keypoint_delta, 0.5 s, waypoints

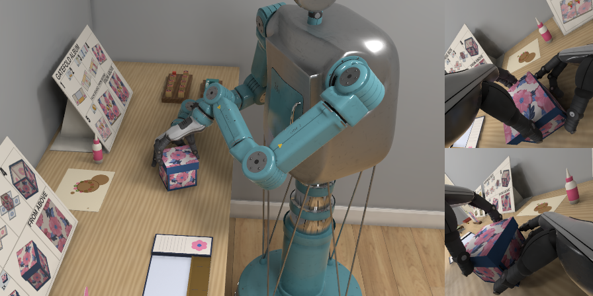R -120 1002 1490, 30 34 -89, -95 0 -32, 73, tips 15 -16 122, 21 107 124, 5 37 103. L -103 960 1449, -7 100 -4, 93 8 35, 95, tips 14 12 123, 21 -98 124, 4 -99 125. Base. Camera 1040, 2 54 84, 100 -3 0

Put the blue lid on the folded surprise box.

R483480559497500499505500502t501500500i500500499m500500500 L500485500506500501498500497t500505498i500495500m500496500 B500500500
